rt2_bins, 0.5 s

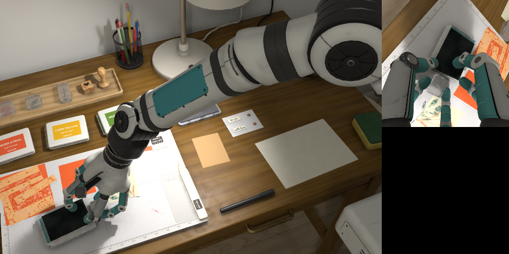R 438 619 799, -2 53 -84, 96 -22 -16, 52, tips 0 -33 146, 32 -11 146, 20 28 146, -20 29 146, -33 -12 146. Camera -65 578 1589, 60 -24 -76, -37 -93 -1

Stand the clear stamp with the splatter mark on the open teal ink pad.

0 128 128 147 128 128 128 171 128 126 129 129 128 129 130 130 129 126 129 130 125 128 130
